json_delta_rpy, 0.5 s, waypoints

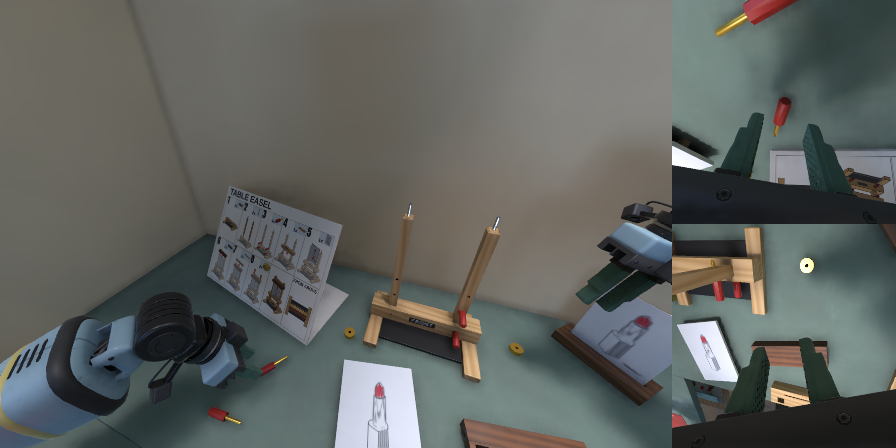R 490 -428 240, 2 32 -95, -11 -94 -32, 30. L 489 172 54, 23 -35 -91, 83 56 0, 38. Base. Camera 220 0 545, 86 0 -52, 0 -100 0

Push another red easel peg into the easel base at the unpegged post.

{"right": {"position": {"x": 0.0, "y": 0.1, "z": -0.1}}, "left": {"position": {"x": 1.9, "y": -4.7, "z": -12.0}, "rotation": {"roll": 0.0, "pitch": -0.1, "yaw": 0.1}, "grip": 0.26}, "base": {"forward": -0.2, "left": 0.0, "turn_left": 0.0}}
